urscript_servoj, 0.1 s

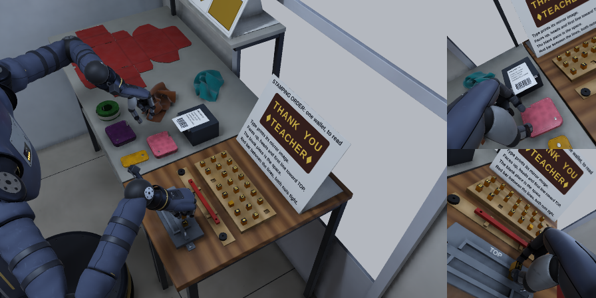R joints 40 67 -43 126 47 -70 46, 492 -268 66, 5 1 -100, 99 13 5, 3, tips 15 34 124, 16 58 126, 7 45 63, -10 42 56, -22 42 51. L joints 74 42 -68 129 50 -92 90, 483 92 143, 3 -24 -97, -99 -13 0, 11, tips 15 -28 124, 15 -65 125, 6 -44 74, -10 -40 66, -22 -39 59. Torso joints 630. Camera 346 -934 1061, 26 63 -73, 92 -38 0
servoj([0.6903, 1.1668, -0.7542, 2.2063, 0.8273, -1.2301, 0.7984]) # right
rq_move(247) # right
set_thumb([0.015, 0.034, 0.124]) # right
set_index([0.016, 0.058, 0.126]) # right
set_middle([0.007, 0.045, 0.063]) # right
set_ring([-0.010, 0.042, 0.056]) # right
set_little([-0.022, 0.042, 0.051]) # right
servoj([1.2868, 0.7392, -1.1928, 2.2446, 0.8684, -1.6062, 1.5664]) # left
rq_move(226) # left
set_thumb([0.015, -0.028, 0.124]) # left
set_index([0.015, -0.065, 0.125]) # left
set_middle([0.006, -0.044, 0.074]) # left
set_ring([-0.010, -0.040, 0.066]) # left
set_little([-0.022, -0.039, 0.059]) # left
set_torso([0.630])

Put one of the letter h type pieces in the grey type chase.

servoj([0.6533, 1.1761, -0.7638, 2.2039, 0.8038, -1.1948, 0.8060]) # right
rq_move(255) # right
set_thumb([0.016, 0.046, 0.121]) # right
set_index([0.018, 0.046, 0.121]) # right
set_ring([-0.011, 0.042, 0.056]) # right
set_little([-0.021, 0.041, 0.052]) # right
servoj([1.2867, 0.7391, -1.1933, 2.2447, 0.8673, -1.6063, 1.5666]) # left
rq_move(225) # left
set_little([-0.021, -0.039, 0.060]) # left
